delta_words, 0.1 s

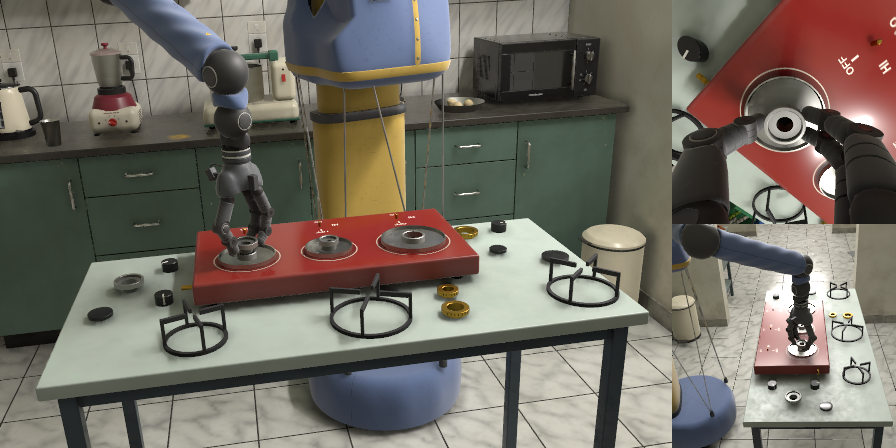R -222 531 1365, -1 100 0, 58 0 81, 44, tips 0 -34 177, 15 32 177, -15 33 177. Base. Camera 632, -2 34 94, 100 5 0

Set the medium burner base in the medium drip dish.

R down 3 tipaway 0 close 15t500509498i500495499m500493499 B500500500
